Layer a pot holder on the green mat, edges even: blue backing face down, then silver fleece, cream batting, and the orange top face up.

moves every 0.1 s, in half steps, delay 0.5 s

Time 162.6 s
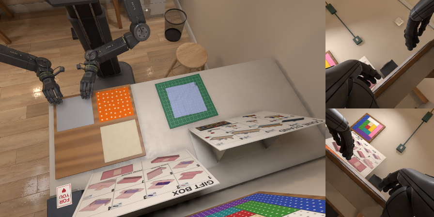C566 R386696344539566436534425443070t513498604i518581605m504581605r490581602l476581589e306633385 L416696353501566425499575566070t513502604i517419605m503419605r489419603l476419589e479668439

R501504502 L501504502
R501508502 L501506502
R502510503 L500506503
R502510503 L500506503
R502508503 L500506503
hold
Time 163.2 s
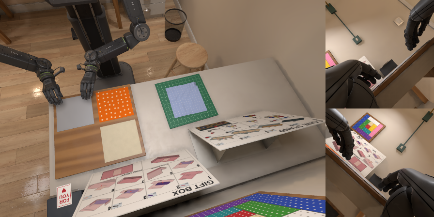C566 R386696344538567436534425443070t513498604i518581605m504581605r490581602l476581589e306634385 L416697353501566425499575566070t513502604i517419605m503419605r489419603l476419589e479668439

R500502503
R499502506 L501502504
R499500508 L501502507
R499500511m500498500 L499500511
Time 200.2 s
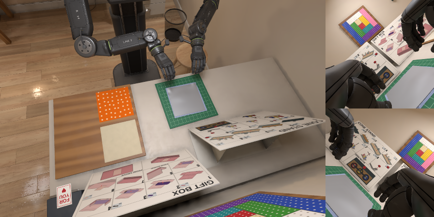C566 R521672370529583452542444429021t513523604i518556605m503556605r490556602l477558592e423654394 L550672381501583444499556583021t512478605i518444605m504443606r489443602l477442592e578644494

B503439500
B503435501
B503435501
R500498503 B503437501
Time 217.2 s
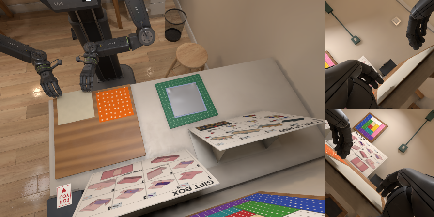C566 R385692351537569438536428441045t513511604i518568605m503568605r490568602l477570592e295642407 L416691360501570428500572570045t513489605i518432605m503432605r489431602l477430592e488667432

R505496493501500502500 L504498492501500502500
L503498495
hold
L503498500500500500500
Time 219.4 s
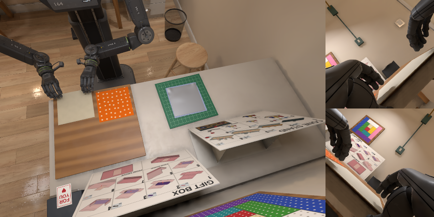C566 R386691349538567436534425443038t513514604i518565605m503565605r490565602l477566592e297645407 L417692358501567425499575567038t513486605i518435605m503436605r489435602l477433592e485670437

Ri500496500m500496500r500495500l500495500 Lt500495500i500506500m500505500r500506500l500505500
Rt500504500i500496500m500495500r500495500l500495500 Lt500495500i500506500m500505500r500506500l500505500
Rt500504500i500496500r500495500l500495500 Lt500495500i500506500m500505500r500506500l500506500
Rt500504500i500496500m500495500r500495500l500495500 Lt500495500i500506500m500505500r500506500l501506500
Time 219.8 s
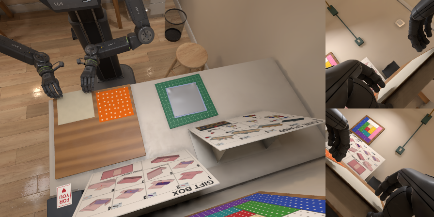C566 R386691349538567436534425443029t513518604i518560605m503559605r490559602l477559592e297645407 L417691358501567425499575567027t513482605i518442606m503442605r489442602l476438592e485670437

Rt500504500i500496500m500495500r500495500l501495500 Lt500495500i500506500m500505500r500506500l501506500
Rt500504500i500496500m500495500r500495500l501495500 Lt500495500i500507500m500505500r500506500l500506500
Rt500504500i500495500m500495500r500495500l500495500 Lt500494500i500507499m500506500r500506500l500506500
Rt500504500i500495500m500495500r500495500l500495500 Lt499494500i499507498m500506500r500506499l500506500
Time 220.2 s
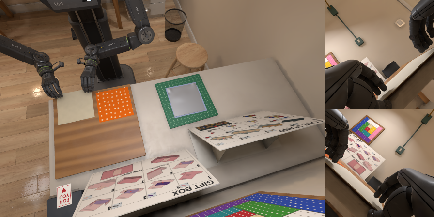C566 R387691349538567436534425443020t513522604i518555605m503553605r490553602l476553592e297645407 L417691358501567425499575567015t513476605i518449606m503448605r489449602l476444592e485670437

Rt500504500i500495500m500495500r500495500l500495500 Lt499494499m500506499l500506500
Rt500505500i500495500m500495500r500495500l500495500 L501500502t500492499m500507499l500505500
Rt500505500i500495500m500494500r500495500 Lt500493499i500504499m500504498
Rt500506500i500494499m500494499 Lt501489496i499507497m501505497
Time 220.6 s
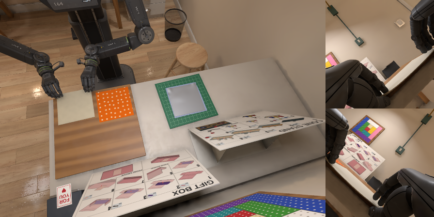C566 R387691349538567436534425443009t513527604i518550605m503548605r490546602l477547592e297645407 L417691358501567425499575567003t513470605i518456606m503454606r489456603l477452592e485670437

Rt500507500i500494498m500498499 Lt501483494i499511496m501507496
Ri500496499m500496498 Lt501482493m501508496
Rt501510497i499494498m501493497 Li498510496
Rt501515495i499491497m501491497
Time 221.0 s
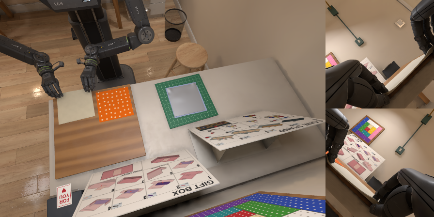C566 R387691349538567436534425443002t513530605i518545606m503544606r490541603l476541592e297645407 L417691358501566425499575566000t513468606i518457606m503456607r489461602l476459592e485670437

R500500500t501519493i498489496m501490496 L501500502
R501496502 L501496502
R500492500503500500500 L501492502
R502486499t502519493i500490496 L501486502503500500500e499502508
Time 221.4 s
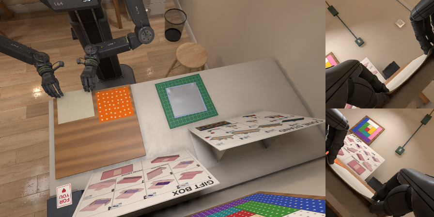C566 R387691349538566436534425443000t513531606i518543606m503544607r489538603l477539592e297645407 L417691358501566425499575566000t513467605i520459605m503456607r489461602l477460592e485670437

R502480499 L501480502
R503474498502500503500 L501474502504500499500e494504515
R505468496505500503500 L503468498506500501500
R506464495507500505500t501519493 L502462493507500499500
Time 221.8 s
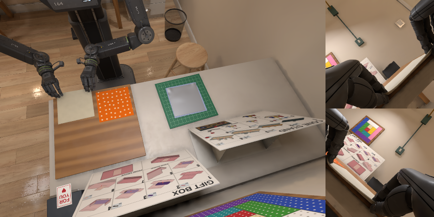C566 R387691349538567436534425443000t512531606i517542605m501542607r490538603l477539592e297645407 L417691358501567425499575567000t512467605i516459605m503456607r489461602l477460592e485670437

R507460492509500505500 L504460489510500500500
R505458491509500505500 L506458488510500500500
R506458488508500504500 L506458488510500500500
R504462489507500505500 L506460488508500501500e495500491
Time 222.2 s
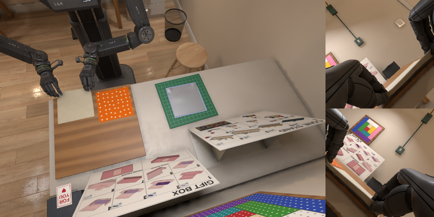C566 R387688349538568437535427442000t514532606i519541605m502540607r490538602l477539592e296643407 L417688358501568427500573568000t512467605i516459605m503456607r489461602l477460592e485670438

R504470492 L504468489
R502480496
R502490499
L501496502
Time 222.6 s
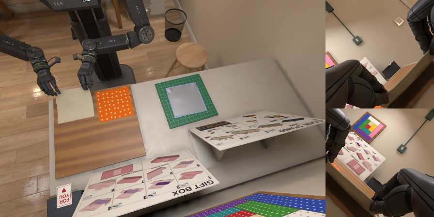C566 R387682347536572440536430438000t514533606i519541605m502538606r490538602l477539592e295640405 L417682356501572430500570572000t512467605i516459605m503456607r489461602l477460592e485670437

hold
hold
R503490500503500500500 L502490499502500499500e494504502
R503482495 L502482496
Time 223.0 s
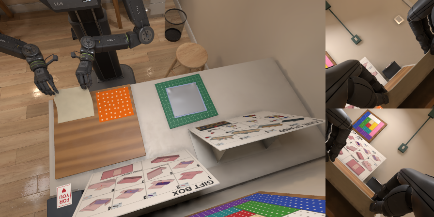C566 R388678345535574442538433436000t514533606i519541605m502538606r490538602l477539592e294637403 L418678354501574433499567574000t512467605i516459605m503456607r489461602l477460592e485670436

R504474492 L503474490503500500500e486506501
R504470489502500503500 L504470486503500500500
R504468486502500503500 L505468483504500502500
R505464483502500503500 L506464482504500499500e489498486
R505464481504500502500 L507460479504500499500e483502488
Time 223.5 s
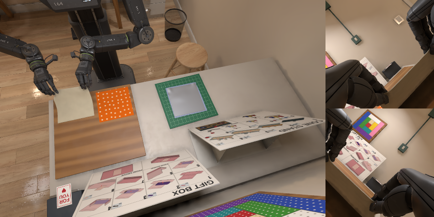C566 R388677345534574443538433436000t514533606i519541605m502538606r490538602l477539592e294637402 L418677354501574433500567574000t512467605i516459605m503456607r489461602l477460592e484670436

R505460478504500502500 L508460478504500499500e478504492
R508458475504500502500 L511460476506500501500
R513456474505500503500 L512458473
R515456470505500503500 L512456470506500501500e483496475
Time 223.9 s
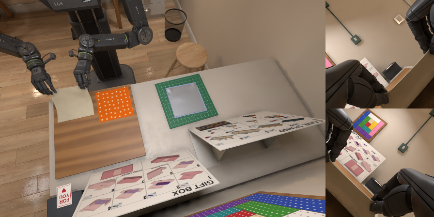C566 R388673343534576444538434435000t514533606i519541605m502538606r490538602l477539592e294635401 L418673352501576435499566576000t512467605i516459605m503456607r489461602l477460592e483671435

R515454468505498503500 L514456466506500501500
R515452465505498503500 L514454463506500501500
R516450462505500503500 L517450461506498501500
R519448457505500503500 L519448457506498501500
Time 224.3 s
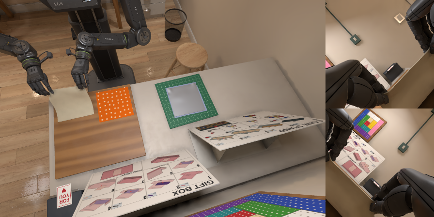C566 R389667339533577445539436433000t514533606i519541605m502538606r490538602l477539592e294633398 L419667348501578437500563578000t512467605i516459605m503456607r489461602l477460592e480671434

R521446453505500503500 L522446454506500501500
R524448450 L524450450506500501500
R528452449504500502500 L527456450506500501500
R533460451504500502500 L532464454506500501500
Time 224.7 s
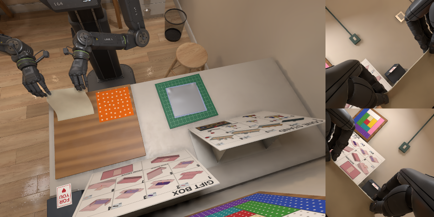C566 R391660334532580448541439432000t514533606i519541605m502538606r490538602l477539592e295631393 L421660342501579439500561579000t512467605i516459605m503457607r489461602l477460592e478670429

R539466456505500503500e543502451 L540470458504500499500
R550474460 L553476463504500499500
R563480467502500503500 L566480468504500499500
R578484473 L581484474
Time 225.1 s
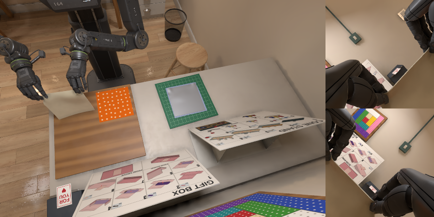C566 R394653326530582451542442430000t514533606i519541605m502538606r490538602l477539592e298630387 L424653334501582442499558582000t512467605i516459605m503457607r489461602l477460592e477666421

R592484478501500502500 L595484481503500500500
R604486483501500502500 L603486484
R608486488501500502500e606522444 L607488489
R609488492 L608490491
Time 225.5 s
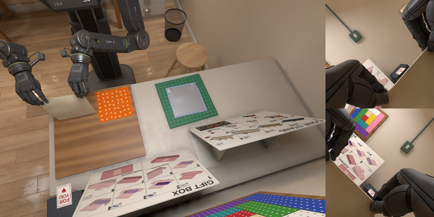C566 R400648319529583453542445428000t514533606i519541605m502538606r490538602l477539592e305631380 L430648327501583445499555583000t512467605i516459605m503457607r489461602l477460592e479662415

R606492495 L606492492
R602494496500500500500 L601492491500500500500
R596496495 L595494494
R590498494 L591494492
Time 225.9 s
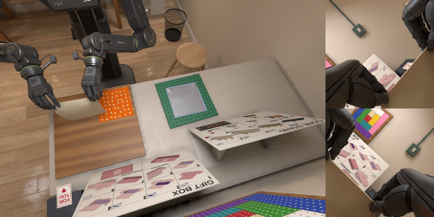C566 R414646315528584454543446428000t514533606i519541605m502538606r490538602l477539592e318635372 L444646324501584446499554584000t512467605i516459605m503457607r489461602l477460592e487659416

R585498494e586500483 L586496493
R582500496 L582498494
R579498496 L579498496
R576498499 L576498499
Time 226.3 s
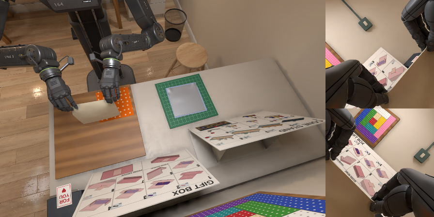C566 R431645313527585455543447427000t514533606i519541605m502538606r490538602l477539592e334638364 L461645322501584446500554584000t512467605i516459605m503457607r489461602l477460592e497656420

R574500500 L576498499
R570500501 L574500500
R567500500 L570500501
R561500500 L564500503
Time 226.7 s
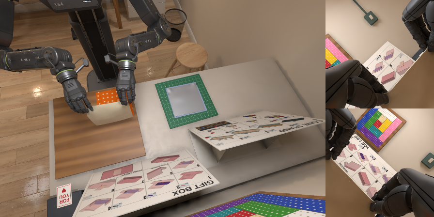C566 R444645312527585455543447427000t514533606i519541605m502538606r490538602l477539592e348639361 L474645320501584446500554584000t512467605i516459605m503457607r489461602l477460592e505652424

R557502501e558488502 L559500504
R552502502 L555502505
R549502504 L551502503
R545502505 L548502503
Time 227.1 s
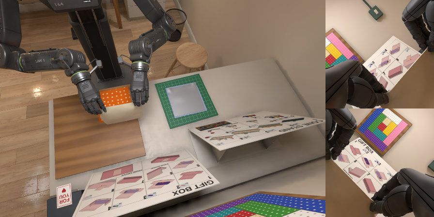C566 R456645311527585455543447427000t514533606i519541605m502538606r490538602l477539592e360638361 L486645320500584446500554584000t512467605i516459605m503457607r489461602l477460592e511649427

R541502503 L542502502
R528500503 L531500503
hold
hold
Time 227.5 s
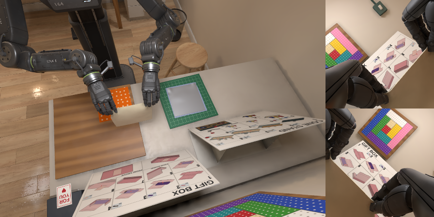C566 R466645311527585454543447427000t514533606i519541605m502538606r490538602l477539592e369637361 L496645320500584446499554584000t512467605i516459605m503457607r489461602l477460592e515646431

hold
hold
hold
hold
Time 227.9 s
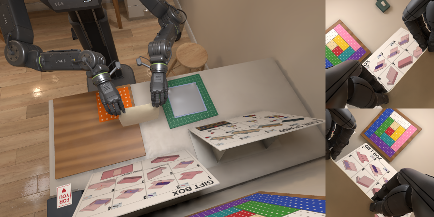C566 R473646311527585454543447427000t514533606i519541605m502538606r490538602l477539592e376636362 L502646320500584446499554584000t512467605i516459605m503457607r489461602l477460592e518643433

B500502500
B500509500
B500521500
B500532500
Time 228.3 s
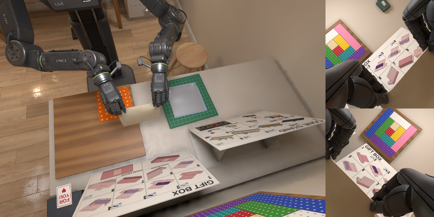C566 R473646311528585454543447427000t514533606i519541605m502538606r490538602l477539592e377636362 L503646320501584446499554584000t512467605i516459605m503457607r489461602l477460592e518643433

R508500504 L509502505501500502500 B500542500
B500550499
B500557499
B500560499
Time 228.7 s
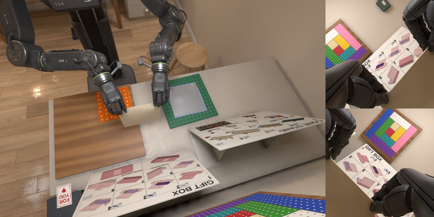C566 R474646312528585454543447427000t514533606i519541605m502538606r490538602l477539592e378636363 L504646320501584446500554584000t512467605i516459605m503457607r489461602l477460592e519643434

B500560500
B500558500
B500554500
B500548499
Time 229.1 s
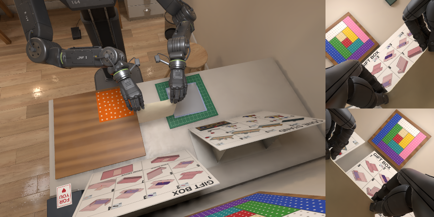C566 R492646317528585454543447427000t514533606i519541605m502538606r490538602l477539592e394636367 L522646326500585447499553585000t512467605i516459605m503457607r489461602l477460592e535643438

B500540499
B500530500
B500518500
L493496501
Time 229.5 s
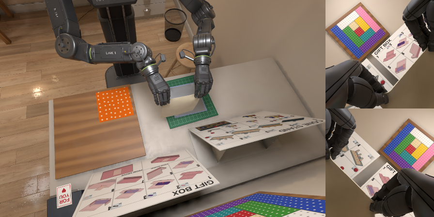C566 R516646324527585454543447427000t514533606i519541605m502538606r490538602l477539592e417636374 L547646332500585447499553585000t512467605i516459605m503457607r489461602l477460592e559643445

hold
hold
hold
hold
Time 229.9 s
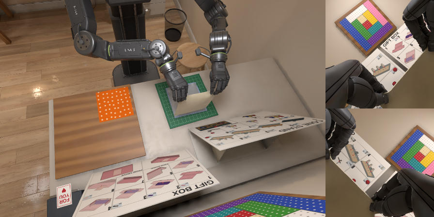C566 R531646328527585454543447427000t514533606i519541605m502538606r490538602l477539592e433636379 L561646337500585447499553585000t512467605i516459605m503457607r489461602l477460592e575643449

hold
hold
hold
R496498501
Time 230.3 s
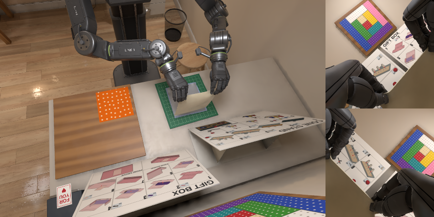C566 R530646327528585454543447427000t514533606i519541605m502538606r490538602l477539592e435636379 L560646336500585447500553585000t512467605i516459605m503457607r489461602l477460592e577643449

hold
hold
hold
hold
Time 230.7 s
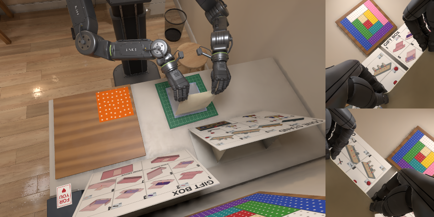C566 R531646328527585454543447427000t514533606i519541605m502538606r490538602l477539592e435636379 L561646337500585447499553585000t512467605i516459605m503457607r489461602l477460592e577643449

R498500501 L498502501
R500504500 L500504500
R503508500 L503508500
R504510499 L503510500
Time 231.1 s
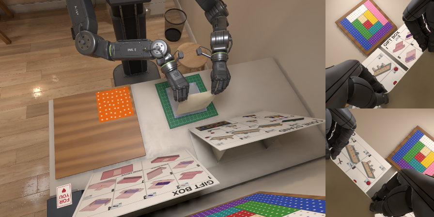C566 R531646328527585454543447427000t514533606i519541605m502538606r490538602l477539592e435636379 L561646336500585447500553585000t512467605i516459605m503457607r489461602l477460592e577643449

R504510499 L504510499
R504510499 L504510499500498500500
R504510499500498500500 L504510499
R504512499 L504510499
R503512500 L503510500
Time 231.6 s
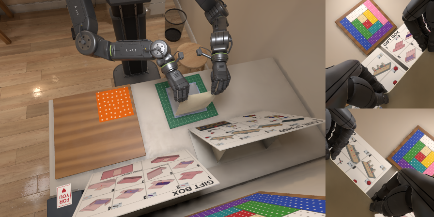C566 R532647327527585454543447427000t514533606i519541605m502538606r490538602l477539592e436636380 L562647336500585447500553585000t512467605i516459605m503457607r489461602l477460592e577643449

R503512500 L503510500
R500512500 L500512500
R498512501 L498512501
R497512502 L496512501
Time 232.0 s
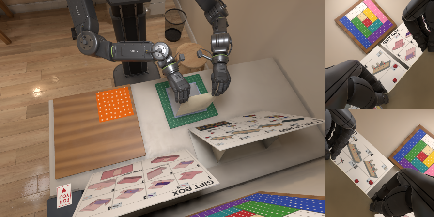C566 R533649327527585454543447427000t514533606i519541605m502538606r490538602l477539592e437636380 L563649336500585447499553585000t512467605i516459605m503457607r489461602l477460592e576644450

R497512502 L497512502
R495510504 L497512502
R495510507 L497512505
R493510511 L496510511
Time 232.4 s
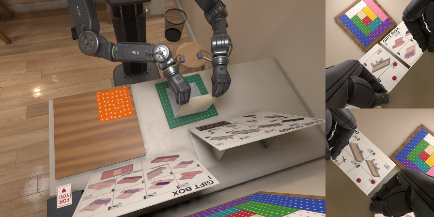C566 R534651327528585455544447427000t514533606i519541605m502538606r490538602l477539592e438637381 L564651336500585447499553585000t512467605i516459605m503457607r489461602l477460592e576644450

R492510516 L494508518
R491512520 L493508523
R489514524499500498500 L492510525497500500500
R488516527 L491512527
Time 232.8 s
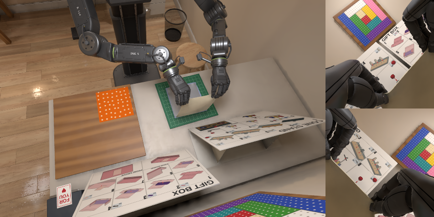C566 R534653327528585455544447427000t514533606i519541605m502538606r490538602l477539592e438638381 L563653336500585447499553585000t512467605i516459605m503457607r489461602l477460592e576645450

R488516527496500498500 L490516529497500500500
R488520530 L489518532497500500500
R489520532496500498500 L489522532497500500500
R488524533e486518508 L488524533496500498500
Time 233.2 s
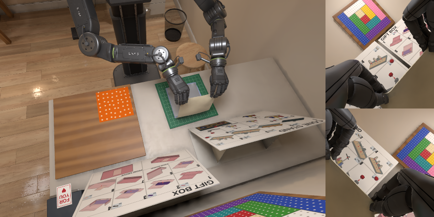C566 R533655329528585455544447427000t514533606i519541605m502538606r490538602l477539592e437640382 L563655338501585447499553585000t512467605i516459605m503457607r489461602l477460592e576646452

R488524533498500497500 L488526533
R488526533 L488528533497500500500
R488528533498500497500 L488530533497500500500
R489528532 L488528533496500501500
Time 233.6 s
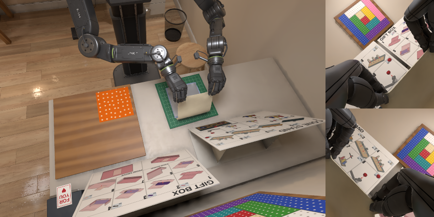C566 R532658333528584453543445428000t514533606i519541605m502538606r490538602l477539592e434643383 L562657342500584446499554584000t512467605i516459605m503457607r489461602l477460592e576648457

R491526530497500500500 L489526532
R490524529497500500500 L490526529497500500500
R490522529 L490524526
R490522526499500498500 L492522525497500500500
